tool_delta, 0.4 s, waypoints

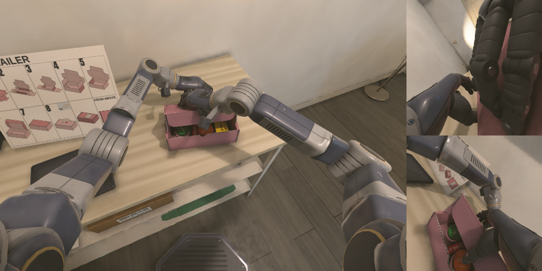R -31 485 412, -17 97 15, -73 -22 65, 96, tips 11 -1 126, 20 112 121, 4 108 125, -12 107 122, -28 104 103. L -5 541 535, 36 93 -5, -89 33 -32, 47, tips 19 -15 125, 24 -78 126, 7 -77 125, -10 -40 66, -21 -39 60. Base. Head 0 55. Camera 594, 0 82 57, 100 0 0

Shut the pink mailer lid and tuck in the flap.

R510484519527500499493t499499499i502488505m500497501l500501499 L501499500500500499498t504498499i500500500r500500499l500500500 B500500500
